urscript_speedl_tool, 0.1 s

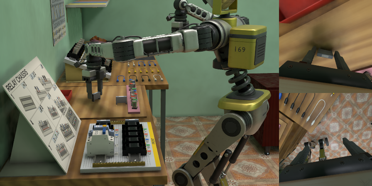R 217 311 2017, 0 100 0, 56 0 83, 110. L -207 479 1627, 0 100 0, 55 0 83, 60. Base. Camera 515, 0 28 96, 100 1 0

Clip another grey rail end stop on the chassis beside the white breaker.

speedl(in_tool([0.000, 0.000, 0.000, 0.00, 0.00, 0.00]), a=5) # right
rq_move(0) # right
speedl(in_tool([0.004, 0.004, 0.002, 0.00, -0.01, -0.08]), a=5) # left
rq_move(209) # left
set_base([0.000, 0.000, 0.00])
